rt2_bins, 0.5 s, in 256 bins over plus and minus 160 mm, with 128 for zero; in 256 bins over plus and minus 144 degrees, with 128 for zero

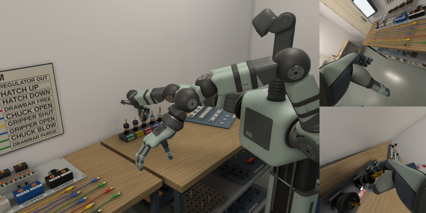R 349 -716 946, -1 0 -100, -84 -55 1, 27, tips 11 19 104, 20 59 105, 5 58 105, -8 36 47. L 570 72 1155, 0 0 -100, -100 0 0, 81, tips 13 10 103, 18 -89 104, 3 -89 105, -11 -90 102. Base. Camera 804 720 1579, -34 -87 -35, -93 37 -3

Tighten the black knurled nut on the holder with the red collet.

0 128 128 128 128 128 126 150 128 121 129 128 134 128 128 133 128 128 128 128 128 128 128 128 128 128 0 128 128 128 128 128 128 128 128 128 128 128 128 128 128 128
